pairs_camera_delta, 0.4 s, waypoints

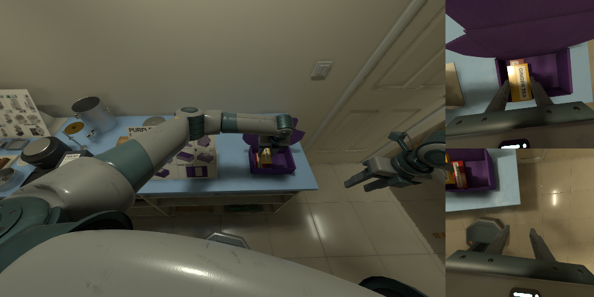R 499 138 548, 2 53 85, 98 18 -13, 56. L 226 29 785, 1 43 90, 100 0 -1, 53. Base. Head 12 54. Camera 766, 0 -59 -81

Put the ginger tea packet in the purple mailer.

R: position x=+0 y=+0 z=+0 rotation rx=+0.0 ry=+0.1 rz=+0.0 | L: position x=-3 y=+4 z=+23 grip=-11 | base forward=+0 left=+0 turn_left=+0.0 | head pan=-0.1 tilt=-0.1
